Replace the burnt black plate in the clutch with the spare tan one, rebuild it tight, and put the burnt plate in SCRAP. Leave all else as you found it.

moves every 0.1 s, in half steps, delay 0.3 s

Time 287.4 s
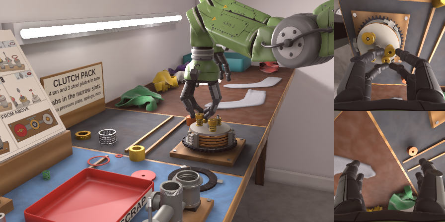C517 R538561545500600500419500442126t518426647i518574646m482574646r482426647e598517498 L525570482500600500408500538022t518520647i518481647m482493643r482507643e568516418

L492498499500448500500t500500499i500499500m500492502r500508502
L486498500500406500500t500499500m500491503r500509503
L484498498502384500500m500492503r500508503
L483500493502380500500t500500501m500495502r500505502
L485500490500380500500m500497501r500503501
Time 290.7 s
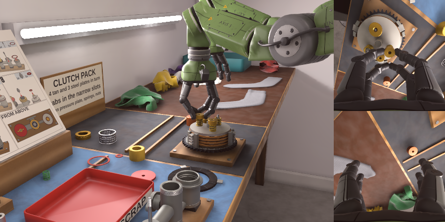C517 R538561545500600500419500442126t518426647i518574646m482574646r482426647e598517498 L524571482500600500400500503017t518517646i518483646m482494642r482506642e567515418

L488500500500410500500t500501500i500498500m500498500r500502500
L484498498500386500500t500501500i500498500m500498500r500502500
L483498492500380500500t500503499i500497499m500497500r500503500
L485498490502380500500
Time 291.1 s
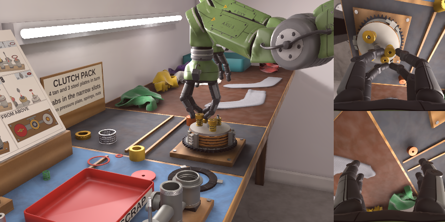C517 R539561545500600500419500442126t518426647i518574646m482574646r482426647e598517498 L525571482500600499403500524022t518519647i518482647m482493642r482507642e567516418

L486500486502380500500t500501500i500499500m500494502r500506502
L490500484500380500500m500491503r500508503
L493498481500380500500m500491503r500509503
L497498481500380500500m500493502r500507502
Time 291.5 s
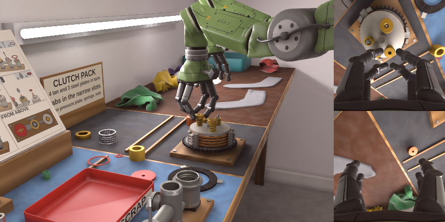C517 R538561545500600500419500442126t518426647i518574646m482574646r482426647e598517498 L521571481501600500417500444027t518522646i518479646m482490642r482510642e566512418

L501498480500380500500
L505498480500380500500i500499500r500503501
L507500481500380500500t500496500i500503500m500502501r500498501
L511500481500380500500t500494500i500505500m500504501r500496501
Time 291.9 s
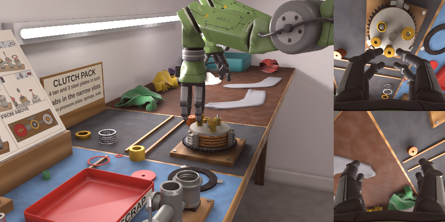C517 R538561545500600500419500442126t518426647i518574646m482574646r482426647e598517498 L519571478500600500489501401027t518522647i518479647m482481646r482519646e566508416

L512498486500390500500r500495500
L509498491500426500500t500498499i500501499m500501499r500499499
L507498497500464500500t500493497i500510496m500509496r500491496
L502498498500488500500t500487495i500518493m500517493r500483493
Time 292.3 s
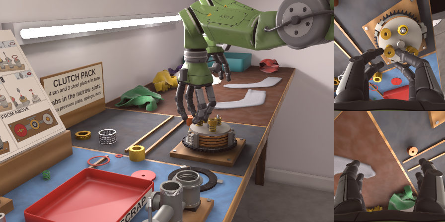C517 R539561545500600500419500442126t518426647i518574646m482574646r482426647e598517498 L520571474500600501568500427023t518519647i518480647m482481647r482519647e568505413

Lt500484493i500523490m500520491r500480491
L502498498i500522491m500514494r500486494
L502498498t500483493i500523491m500511495r500489495
L500498500500510500500
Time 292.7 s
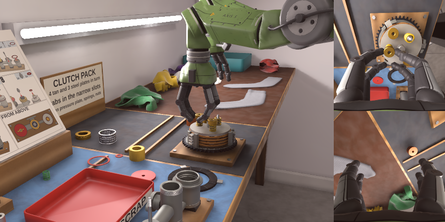C517 R538561545500600500419500442126t518426647i518574646m482574646r482426647e597517498 L522571473500600500590500456019t518517646i518482646m482490643r482510643e569504412

L495498503500552500500
L491498509500596500500
L490498513500616500500
L494498515500620500500
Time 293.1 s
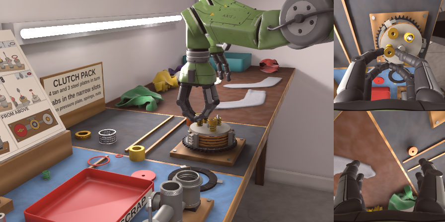C517 R538561545500600500419500442126t518426647i518574646m482574646r482426647e598517498 L521571473500600500587500450017t518516646i518483646m482494642r482505642e569505412

L498500516500620500500
L502500516500620500500
L506498517500620500500
L510498516500620500500
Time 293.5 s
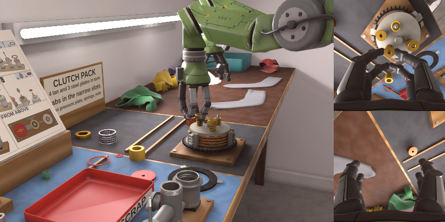C517 R538561545500600500419500442126t518426647i518574646m482574646r482426647e597517498 L519571476500600500522500403017t518516646i518483646m482494642r482505642e567507415

L512498512500620500500
L515500510500620500500
L517500507500620500500
L520498503500620498500
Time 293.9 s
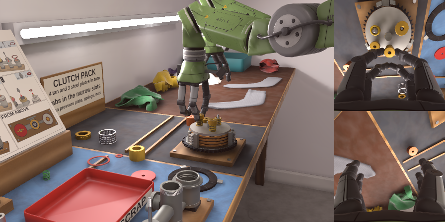C517 R538561545500600500419500442126t518426647i518574646m482574646r482426647e598517498 L520571480500600500441500419017t518517647i518483646m482494642r482505642e566510418

L520498499500620498500
L519500497500610500500t500488496i500516494m500508497r500493497
L513500496500574500500t500496499i500505498m500502499r500498499
L507498497500524500500t500501500i500499500m500499500r500501500
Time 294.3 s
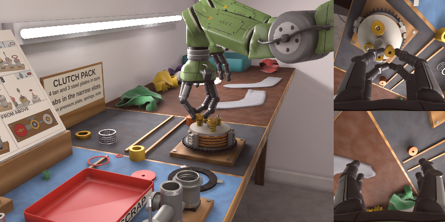C517 R539561545500600500419500442126t518426647i518574646m482574646r482426647e598517498 L523571482501600500400500493017t518517647i518483646m482494642r482505642e566514418

L496498497500460500500t500501500i500499500m500499500r500501500
L488500498500408500500t500501500i500498500m500498500r500502500
L482500497500384500500t500501499i500497500m500498500r500502500
L482498495502380500500t500503499i500496500m500496500r500504500
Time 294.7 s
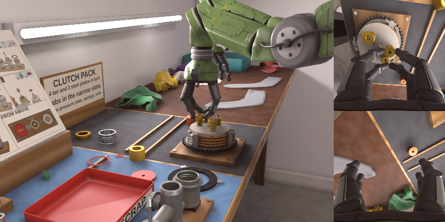C517 R539561545500600500419500442126t518426647i518574646m482574646r482426647e598517498 L525571482500600499403500524021t518519647i518482647m482493643r482507643e567515418

L485498490502380502500t500503499m500497500r500503500
L488498486500380500500t500501500i500499500m500494502r500506502
L490498482500380500500m500492503r500508503
L492498483500380500500m500492503r500508503
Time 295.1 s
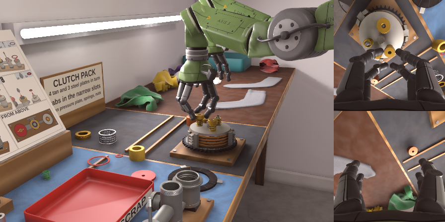C517 R538561545500600500419500442126t518426647i518574646m482574646r482426647e598517498 L521571481500600500418500443028t518522646i518478647m482489643r482510643e566511418

L497500481500382500500m500494502r500507502
L499500480500382500500m500496501
L503500478500380500500
L509498481500380500500t500497500i500503500m500503501r500498501
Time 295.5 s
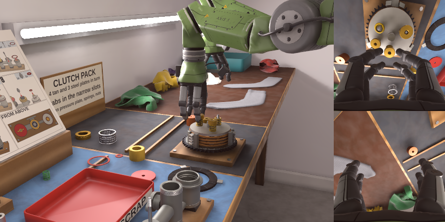C517 R539561545500600500419500442126t518426647i518574646m482574646r482426647e598517498 L519571478500600500479500402028t518522647i518478647m482482646r482518645e566508417

L512498484500380500500t500495500i500505500m500504500r500496500
L512498486500390500500t500495500i500505500m500505500
L509500491500426500500t500498500i500502500m500504500r500495500
L505500497500474500500t500494497i500510496m500508497r500492497
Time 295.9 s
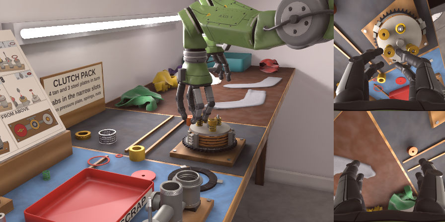C517 R538561545500600500419500442126t518426647i518574646m482574646r482426647e598517498 L520571475500600500560500420025t518520647i518479647m482481647r482520647e567505414

L497498504500540500500t500488495i500518492m500516493r500485493
L491498509500592500500t500487494i500520491m500517492r500484492
L490498513500616500500t500493497i500513495m500504498r500496498
L494496513500620500500t500491497i500514495m500503499r500497500
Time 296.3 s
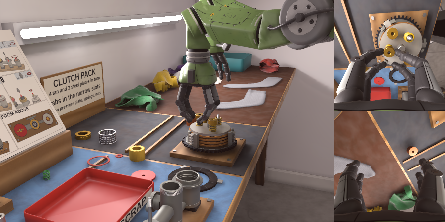C517 R539561545500600500419500442126t518426647i518574646m482574646r482426647e597517498 L521571473500600500586500450020t518517646i518481647m482488645r482512645e569504412

L498498516502620500500t500489496i500516494m500505498r500495499
L502498516502620500500t500488495i500519493m500508497r500492497
L506498517500620500500t500486494i500521491m500510495r500491495
L508498515500620500500t500485494i500522491m500510495r500490495
